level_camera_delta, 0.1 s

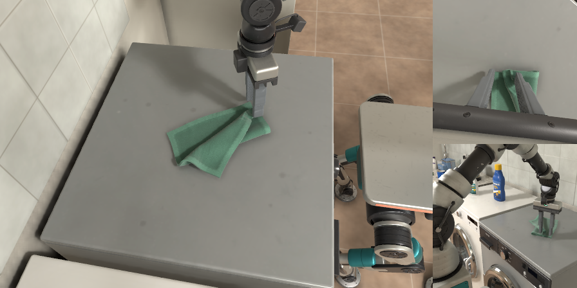R 54 633 550, 0 100 0, 23 0 -97, 42. Camera 1516, -5 82 57, 100 6 0

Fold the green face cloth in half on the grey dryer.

R490471484499486501500
